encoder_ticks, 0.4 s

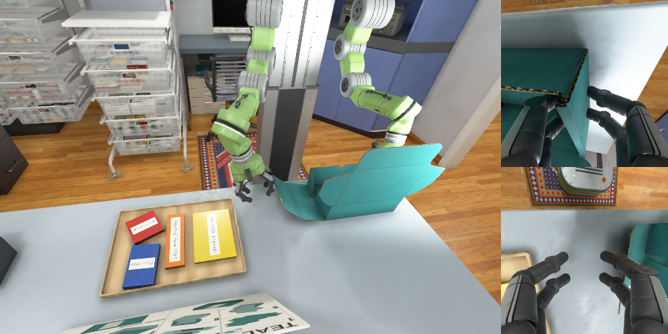R joints 21 2 63 36 72 -139 -54, 528 -286 935, -1 33 -94, -1 94 33, 45, tips 18 -30 147, 18 30 146, -18 30 147, -18 -30 147. L joints -2 -29 67 67 39 -97 -60, 533 143 911, 40 -18 -90, 6 98 -16, 3, tips 18 8 140, 18 -11 142, -18 -10 142, -18 9 141. Torso joints 762. Base. Camera 1049 -426 1500, -74 16 -65, 17 98 5
2283,2076,2764,2461,2862,471,1438,45,18,-30,147,18,30,146,-18,30,147,-18,-30,147,2030,1717,2812,2809,2494,941,1366,3,18,8,140,18,-11,142,-18,-10,142,-18,9,141,762,0,0,2048

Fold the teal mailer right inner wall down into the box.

2254,2045,2803,2457,2895,476,1474,53,18,-35,147,18,34,146,-18,34,147,-18,-34,147,2030,1724,2800,2799,2492,951,1359,0,18,-5,133,18,16,126,-18,17,125,-18,-17,126,762,0,0,2048
